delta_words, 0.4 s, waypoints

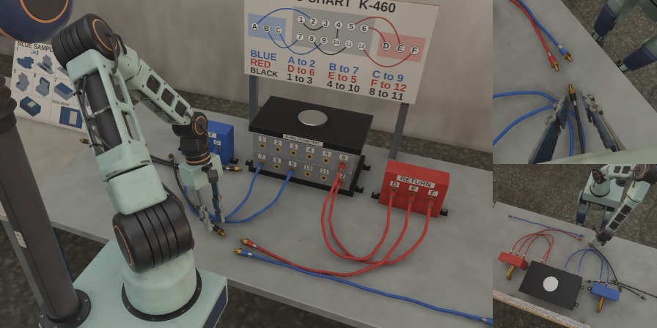R -90 884 912, 17 97 -18, -71 -1 -70, 31. Base. Camera 1782, 0 61 80, 100 0 0

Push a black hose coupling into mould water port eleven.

R down 26 near 1 tipaway 1 ccw 1 B500500500
